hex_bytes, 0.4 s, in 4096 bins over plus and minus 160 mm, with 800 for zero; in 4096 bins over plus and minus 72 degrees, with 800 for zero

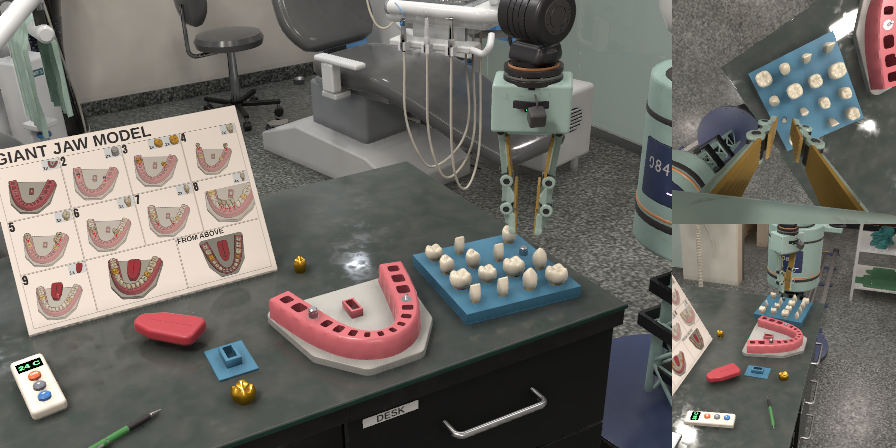R 280 599 1183, 0 100 0, -97 0 26, 28. Base. Camera 689, -3 45 89, 100 6 0

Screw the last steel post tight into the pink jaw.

7FD7FE837800800800D78800800800
